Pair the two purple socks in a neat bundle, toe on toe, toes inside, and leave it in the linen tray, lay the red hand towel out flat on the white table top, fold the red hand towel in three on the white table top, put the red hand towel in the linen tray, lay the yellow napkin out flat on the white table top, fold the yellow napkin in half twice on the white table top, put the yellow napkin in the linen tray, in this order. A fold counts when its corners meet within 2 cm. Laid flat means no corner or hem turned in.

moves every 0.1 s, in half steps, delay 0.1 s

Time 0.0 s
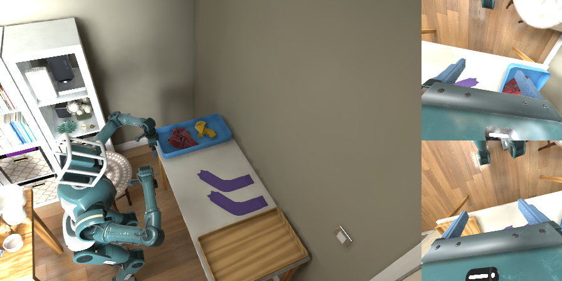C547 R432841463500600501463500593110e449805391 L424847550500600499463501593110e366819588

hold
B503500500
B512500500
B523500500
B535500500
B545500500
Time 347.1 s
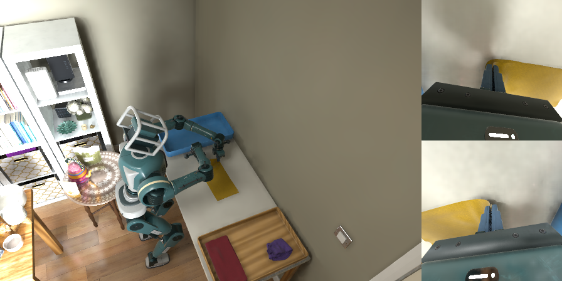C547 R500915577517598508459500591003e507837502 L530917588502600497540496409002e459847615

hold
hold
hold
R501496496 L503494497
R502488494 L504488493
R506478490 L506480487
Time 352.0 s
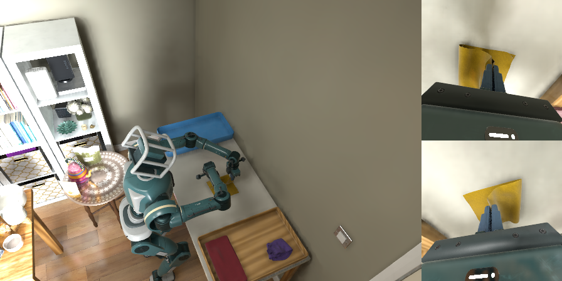C547 R522904527520598509457501590003e528828452 L553905538503600496543495410002e482842569

R514524480498500499500 L515522482501500496500
R511524483497500497500 L513522485501500496500
R510522485 L512522486
R512520486 L509522489498498499500
R509522486 L509522489500500497500
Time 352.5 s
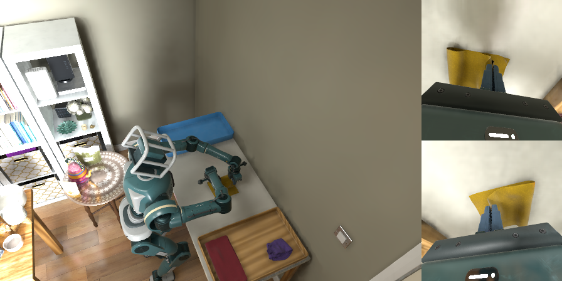C547 R526910522522597507457503590003e530831448 L556911534506600497543495410002e484845563

R508522488498500499500 L508522491500500497500
R506522490 L508524491
R508522491 L508522491498500499500
R505520491 L506520492
R504516493 L504516493
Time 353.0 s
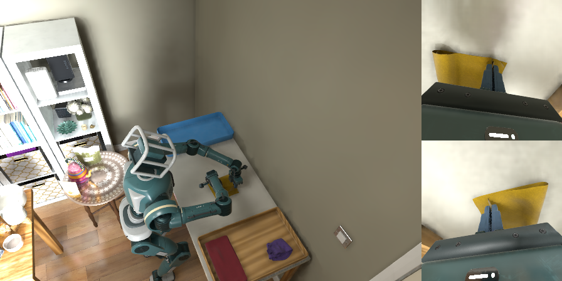C547 R528916519522597506457504590003e530834447 L559917531507600496543493410002e485848559

R502512494498500499500 L504512495
R504508495 L501510498
L500510500500500500500
R500506500499500502500
hold
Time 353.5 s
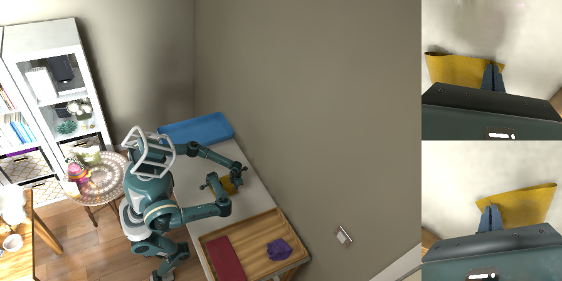C547 R529918517523597506457505590003e530835446 L560919530508600496543493410002e485849557

hold
R500500500
hold
hold
R500498500
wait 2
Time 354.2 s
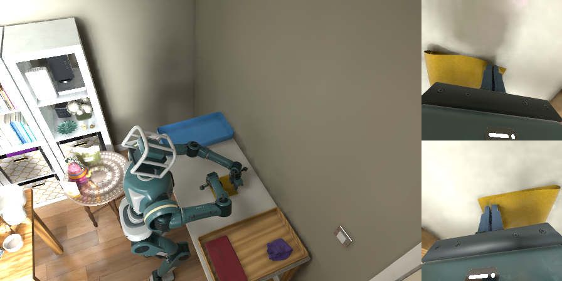C547 R529919517522597505457505590003e530835446 L559920530508600496543493410002e485850557

hold
R499502502500504500500 L498500496500504500500
R497502500500508500514 L499500492500506500514
R498500496500506500508 L502502491500504500508
R502500491500502500510 L502502491500502500508
R505500488 L503500490
